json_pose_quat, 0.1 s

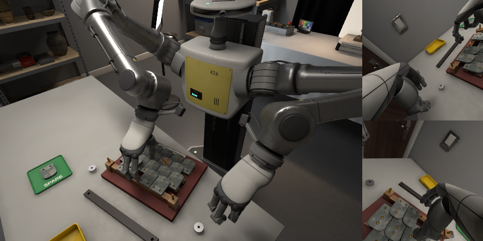R 553 71 101, -1 0 -100, 99 12 -1, 66, tips 12 10 134, 26 91 135, 7 92 135, -11 43 71. L 527 330 127, 0 0 -100, -97 23 0, 35, tips 14 -25 134, 25 -76 135, 7 -77 135, -11 -43 71. Base. Camera 771 408 589, -58 -50 -64, -63 78 -4
{"right": {"position": [0.553, 0.071, 0.101], "rotation": [0.003, -0.664, -0.747, 0.005], "gripper": 0.066, "thumb": [0.012, 0.010, 0.134], "index": [0.026, 0.091, 0.135], "middle": [0.007, 0.092, 0.135], "ring": [-0.011, 0.043, 0.071]}, "left": {"position": [0.527, 0.330, 0.127], "rotation": [0.002, 0.620, -0.784, 0.001], "gripper": 0.035, "thumb": [0.014, -0.025, 0.134], "index": [0.025, -0.076, 0.135], "middle": [0.007, -0.077, 0.135], "ring": [-0.011, -0.043, 0.071]}, "base": [0.000, 0.000, 0.000]}

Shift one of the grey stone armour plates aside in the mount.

{"right": {"position": [0.555, 0.082, 0.084], "rotation": [0.003, -0.664, -0.748, 0.000], "index": [0.025, 0.092, 0.135]}, "left": {"rotation": [0.002, 0.620, -0.784, 0.002], "gripper": 0.036, "thumb": [0.015, -0.025, 0.134]}}
